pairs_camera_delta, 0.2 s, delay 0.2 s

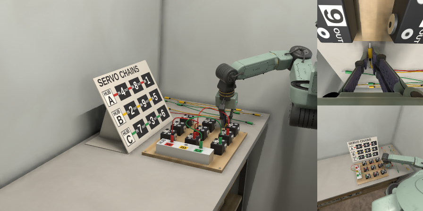R 297 74 1700, 9 83 56, -91 -15 38, 10. Base. Camera 604, 3 -95 -30

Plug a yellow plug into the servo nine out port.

position x=-2 y=+3 z=-7 rotation rx=+0.6 ry=-0.1 rz=+0.2 grip=-2 | base forward=+0 left=+0 turn_left=+0.0
